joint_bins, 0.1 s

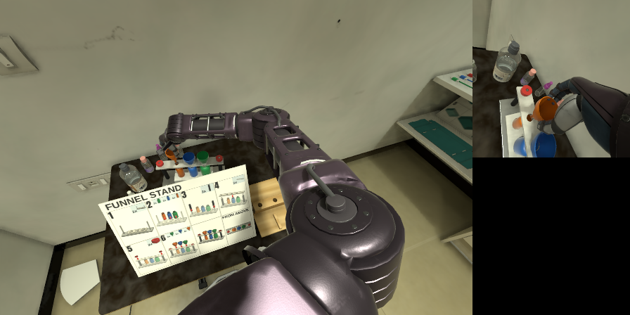R joints 62 40 -78 80 44 -51 45, 606 -177 187, 0 0 -100, 99 11 0, 39, tips 12 12 105, 20 64 105, 5 64 105, -9 35 47, -18 35 43. Torso joints 776. Base. Head -42 52. Camera 107 -53 740, 45 -41 -79, -68 -74 0

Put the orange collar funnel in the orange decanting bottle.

128 128 128 128 128 128 128 77 128 128 128 128 128 128 128 128 128 128 128 128 128 128 128 128 128 128 128 128 128
